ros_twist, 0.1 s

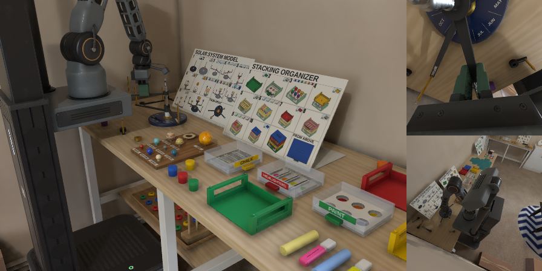R 319 73 891, 0 0 -100, -56 -83 0, 12. Base. Camera -354 -1303 1285, 54 76 -37, 81 -58 -2

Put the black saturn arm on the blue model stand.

twist: {linear: {x: 0.000, y: 0.001, z: -0.022}, angular: {x: 0.00, y: 0.00, z: 0.00}}
gripper: {position: 0.000}
cmd_vel: {linear: {x: 0.000, y: 0.000}, angular: {z: 0.00}}
